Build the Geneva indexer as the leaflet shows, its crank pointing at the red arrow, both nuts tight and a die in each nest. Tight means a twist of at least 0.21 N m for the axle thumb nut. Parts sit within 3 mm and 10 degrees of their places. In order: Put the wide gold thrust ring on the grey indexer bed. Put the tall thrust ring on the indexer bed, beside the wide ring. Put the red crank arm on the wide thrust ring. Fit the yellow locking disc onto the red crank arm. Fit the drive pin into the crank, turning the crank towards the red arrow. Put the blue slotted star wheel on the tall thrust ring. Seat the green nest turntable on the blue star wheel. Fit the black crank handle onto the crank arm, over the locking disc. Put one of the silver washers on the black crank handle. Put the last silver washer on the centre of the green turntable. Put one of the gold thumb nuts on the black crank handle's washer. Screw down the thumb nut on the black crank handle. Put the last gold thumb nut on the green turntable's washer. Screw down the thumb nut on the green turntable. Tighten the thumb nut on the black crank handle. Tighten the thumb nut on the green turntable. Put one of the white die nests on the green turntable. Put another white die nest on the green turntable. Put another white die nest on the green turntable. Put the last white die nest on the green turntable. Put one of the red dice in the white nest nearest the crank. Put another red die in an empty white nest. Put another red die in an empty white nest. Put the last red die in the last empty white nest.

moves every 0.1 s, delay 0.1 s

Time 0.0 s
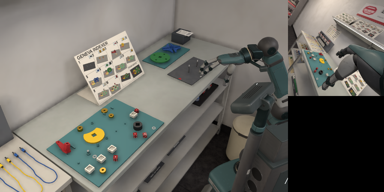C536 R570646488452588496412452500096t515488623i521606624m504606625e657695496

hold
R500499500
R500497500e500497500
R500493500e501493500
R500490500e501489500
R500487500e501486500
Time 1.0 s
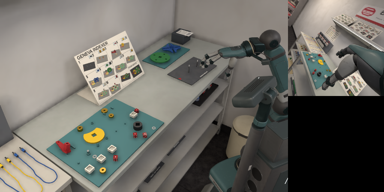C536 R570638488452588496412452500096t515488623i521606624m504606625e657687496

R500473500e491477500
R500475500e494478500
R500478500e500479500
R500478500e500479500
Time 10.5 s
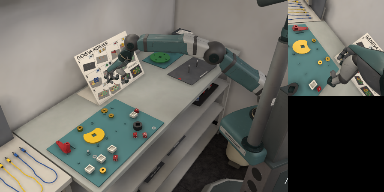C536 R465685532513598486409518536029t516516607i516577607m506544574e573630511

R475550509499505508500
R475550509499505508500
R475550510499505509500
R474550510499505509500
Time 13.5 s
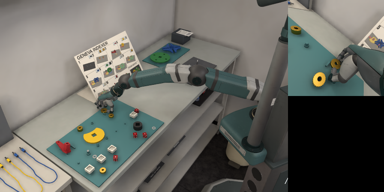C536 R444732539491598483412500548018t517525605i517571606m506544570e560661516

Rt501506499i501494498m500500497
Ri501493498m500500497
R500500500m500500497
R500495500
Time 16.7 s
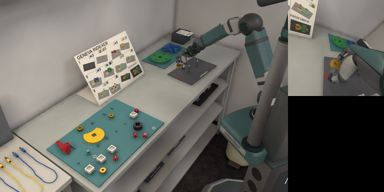C536 R557711621482598494472501596018t517525607i517570607m506545562e615609535

R544500532500510500500
R530507522500506500500
R516512511501503500500
R506511504
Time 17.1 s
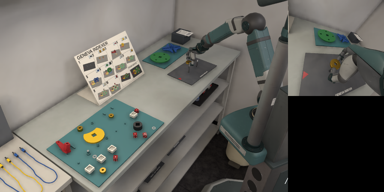C536 R571713632481598496483501599018t517525607i517570607m506545562e619610540

R503507501
hold
hold
R500500500
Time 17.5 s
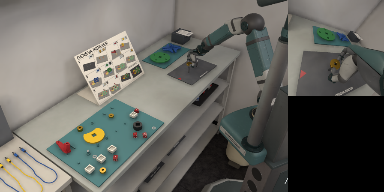C536 R572715632481598497483500599018t517525607i517570607m506545562e619611542

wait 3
R501500503500501500500
R502500505500502501500
R502500505
R501500503
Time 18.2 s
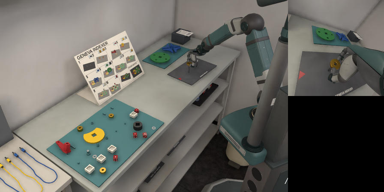C536 R573716633480598497485500599018t517525607i517570607m506545562e619612542

R500500501500501500500
hold
hold
R500500500499501500500
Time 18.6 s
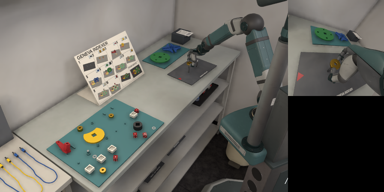C536 R573716634480598497486500599018t517525607i517570607m506545562e619612543

R500501500498502501500
R500504500
R500506500
R500507500
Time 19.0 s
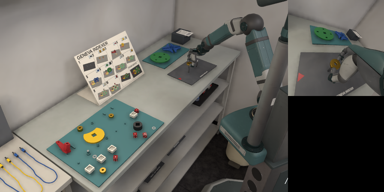C536 R573716634479598496488502599018t517525607i517570607m506545562e619613543

R500507500
R500506500
R500506500
hold
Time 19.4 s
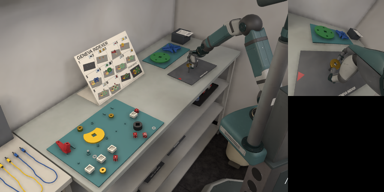C536 R573719634479598496488502599018t517525607i517570607m506545562e619614545

hold
hold
hold
hold
R500500500
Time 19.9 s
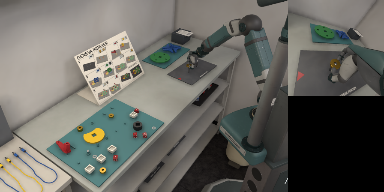C536 R573720634479598496488502599018t517525606i517570607m506545562e618614545

R500498500
hold
R501498500t499508497
hold
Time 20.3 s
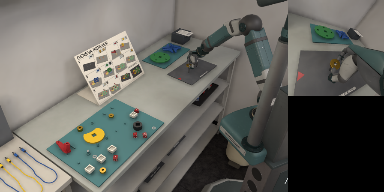C536 R573719634479598496488502599018t517525607i517570607m506545562e618614545

hold
hold
R500500499501501501500
R501501499501502502500
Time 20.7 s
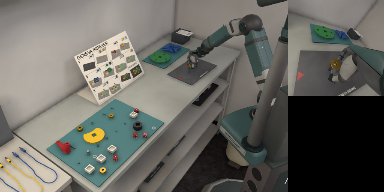C536 R573719634479598496488502599018t516525606i517570607m506545562e619614545

R501502500
R500503500500501501500
R500503500
hold
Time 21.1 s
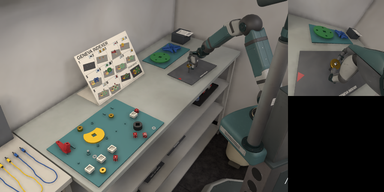C536 R573720634477597497490501599018t516525606i517570607m506545562e619614545

hold
Rt502507498
hold
hold
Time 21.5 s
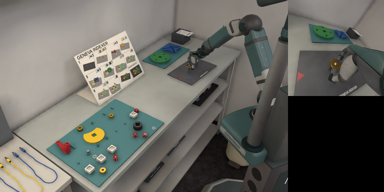C536 R573720634477597497490501599018t516525606i517570607m506545562e619614545

R500508500
R500516500
R500521500
R500519500
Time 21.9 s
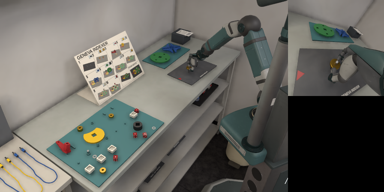C536 R573725634477597497490501599018t517525606i517570607m506545562e618615546

R500517500
R500513500
R500507500
hold
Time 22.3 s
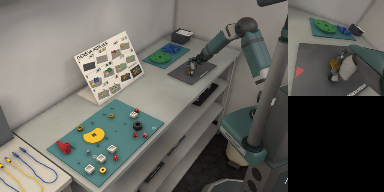C536 R573732634477597497490501599018t517525606i517570607m506545562e616619550

hold
Rt500504499i500496499
Rt499500500i500499500
Rt500498500i500502500
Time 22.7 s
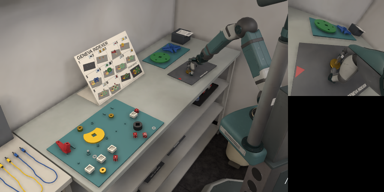C536 R573732634477597497490501599018t517525606i517570608m506545562e616619550

Rt500496500i500504500
R501501500t498493501i499507499m500499503
Rt499493500m500499507
Rt499496500i499503500m500498507
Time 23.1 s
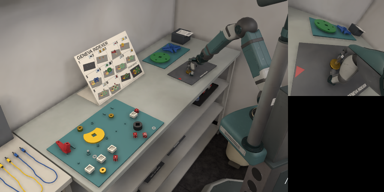C536 R573732634477597497490500599026t516519607i516576607m506544564e616619550

Rt500497500m500499507
R500495500m500500505
R500487500m500501504
R500476500
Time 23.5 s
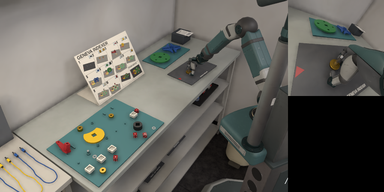C536 R573730634477597497490501599030t516516607i516578608m506543573e616619550

R500466500t500501500
R501461500
R503460500
R507467501500501500500
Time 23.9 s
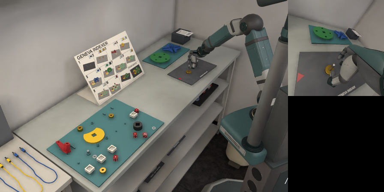C536 R573716634477597497490500599029t516517607i516578608m506544574e619613544

R513480502500502500500
R514491502500503500500
R511497501
R506499500
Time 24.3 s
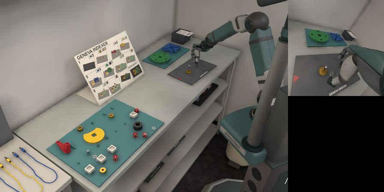C536 R578708635476597498493500600029t516517607i516578608m506544574e623609539

R503500500
hold
hold
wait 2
R490500493500498500500t500502500i500499500
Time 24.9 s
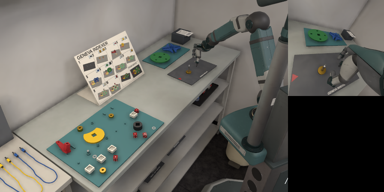C536 R579708635477597498493500600029t516517607i516578608m506544574e623608539

R479500484500495500500t501504499i501497499m500500499
R467499474500492499500t500502500i500499500m500500501
R459499468500490499500t501504499i501497499m500500499
R455500465500488499500t501500500i500499500m500500501
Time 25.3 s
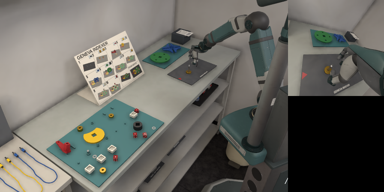C536 R571708629477597497487500599025t516519606i516576607m506544574e621608536

R454500464500488499500t500502499i500496499m500500498
R454500464500488500500t500498500i500500501m500500501
R454500463500488500500
R453500464500488500500m500500501
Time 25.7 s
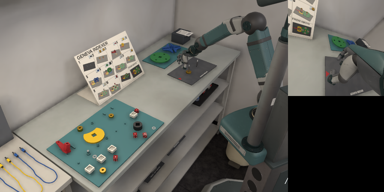C536 R553708614480598493470500595023t516521606i517573607m506544573e616606531

R453500464500488500500
R453500463500488500500
R454500463500488500500
R454500463500489500500
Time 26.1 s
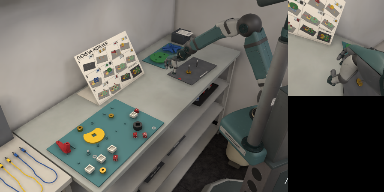C536 R534708599482598490453500588025t516519606i517575608m506544574e610607528

R455500464500489500500
R463500470500491500500
R473499478500494500500
R483499485500496500500
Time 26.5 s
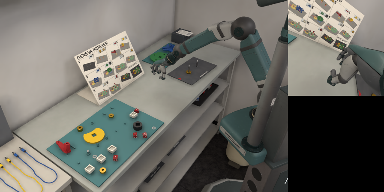C536 R517709586484598488440500580025t516519606i517575608m506544574e603609525

R489500490500497500500
hold
hold
hold
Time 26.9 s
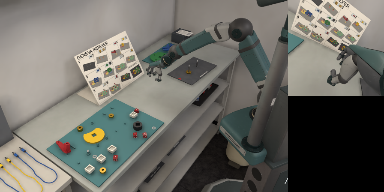C536 R512709581485598488437500577025t516519606i517575608m506544574e600610524

B502500504
B508500515
R499500500 B518500531
R498501500 B527501547
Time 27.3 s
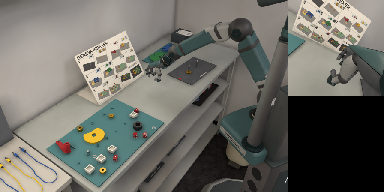C536 R510708580485598487436500576025t516519606i517575608m506544574e599610524

R498501500 B533502560
B537502567
B540503570
B540503570
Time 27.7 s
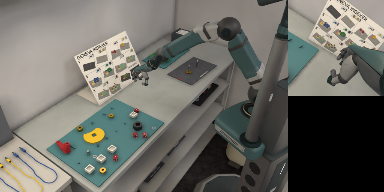C536 R489708568487598485424500565025t516519606i517575608m506544574e587610528

R500500499 B537502565
B531502554
R501499500 B524501543
B515501527
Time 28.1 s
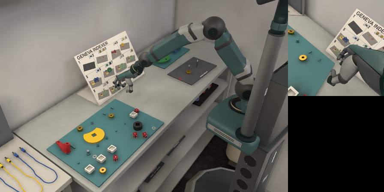C536 R468708550491598483413500549025t516519606i517575608m506544574e572610530

R501500501
R502499501
hold
hold
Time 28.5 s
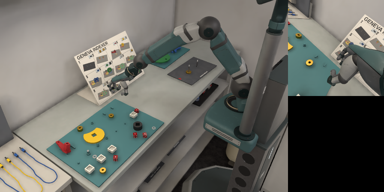C536 R464708546491598482411500545025t516519606i517575608m506544574e568610530

hold
hold
R492502492500498500500
R482506483500496500500
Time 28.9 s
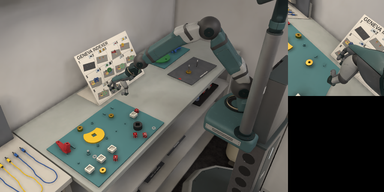C536 R464708546491598482411500545025t516519606i517575608m506544574e568610530

R473509474500494500500
R467510468500493500500
R464511465500492500500
R462512464501492500500
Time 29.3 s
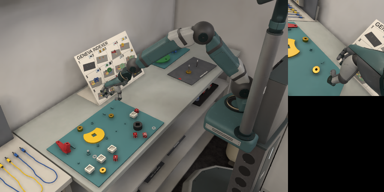C536 R454712536493598482408501538025t516519606i517575608m506544574e560616527

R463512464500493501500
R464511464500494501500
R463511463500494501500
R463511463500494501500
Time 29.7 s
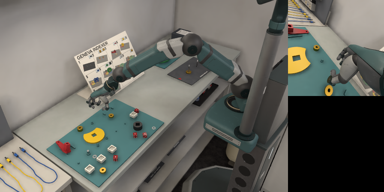C536 R438716522496598482404501528025t516519606i517575608m506544574e549628522

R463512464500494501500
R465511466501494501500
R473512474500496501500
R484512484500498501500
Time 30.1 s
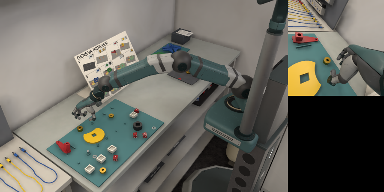C536 R422721507497599483402501519025t516519606i517575608m506544574e538646517

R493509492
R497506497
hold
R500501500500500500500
